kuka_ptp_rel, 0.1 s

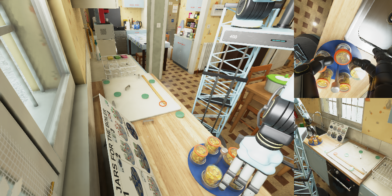R joints -16 65 -15 93 32 26 0, 742 65 96, 0 0 -100, 94 -34 0, 52, tips 0 -39 162, 30 96 176, 0 37 163, -30 95 176. Torso joints 874. Camera 1113 -154 589, -75 -34 -57, -43 90 2

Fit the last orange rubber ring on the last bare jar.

PTP_REL {A1 -0.10, A2 -1.66, A3 -0.44, A4 1.63, A5 -0.73, A6 0.08, A7 1.17}
GRIP(53.0)
SET_thumb({thumb_x 0.0, thumb_y -1.6, thumb_z 1.6})
SET_index({index_x 0.0, index_y 6.0, index_z -4.0})
SET_middle({middle_x 0.0, middle_y 0.7, middle_z 1.9})
SET_ring({ring_x 0.0, ring_y 6.0, ring_z -3.0})
